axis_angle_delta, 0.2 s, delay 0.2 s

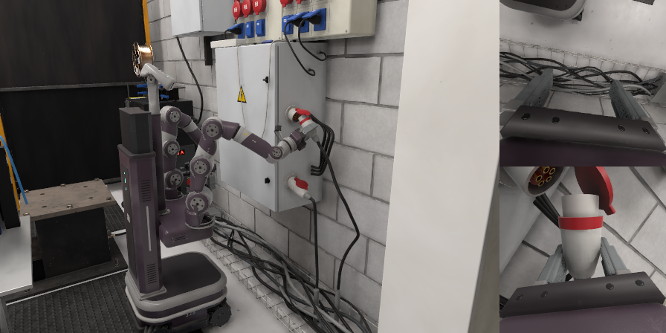R 566 -355 974, 93 2 37, -26 -67 70, 54. L 311 219 605, 2 0 -100, 0 100 0, 94. Camera -475 -1574 1271, 49 83 -28, 86 -51 -2

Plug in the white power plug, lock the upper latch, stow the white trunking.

right position: -0.3 1.2 0.9; rotation: -0.99 -0.06 -0.14 13.7; gripper: 4.4
left position: 0.0 0.0 0.0; rotation: -0.79 -0.60 0.12 0.1
